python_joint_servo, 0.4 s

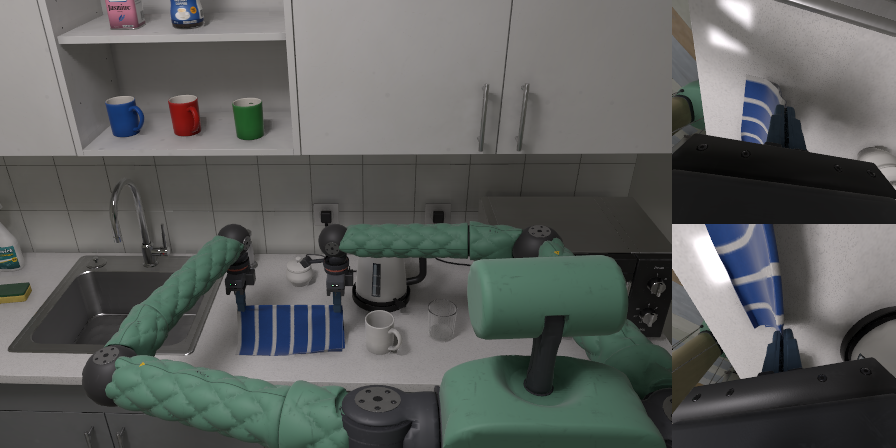R joints 94 -7 -95 76 97 -85 -7, 707 360 1017, -3 0 -100, 100 0 -3, 2. L joints 77 77 -74 98 88 -95 -69, 707 627 1016, -3 0 -100, 100 0 -3, 2. Torso joints 680. Camera -633 254 2027, 87 7 -49, 6 -100 -3
right.servo_j([1.648, -0.128, -1.659, 1.320, 1.688, -1.492, -0.131])
right.gripper.move(0.002)
left.servo_j([1.342, 1.347, -1.292, 1.718, 1.533, -1.655, -1.207])
left.gripper.move(0.002)
torso.move(0.680)

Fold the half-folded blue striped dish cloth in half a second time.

right.servo_j([1.707, -0.091, -1.604, 1.465, 1.766, -1.538, -0.020])
right.gripper.move(0.000)
left.servo_j([1.393, 1.434, -1.256, 1.849, 1.602, -1.762, -1.159])
left.gripper.move(0.000)
torso.move(0.679)
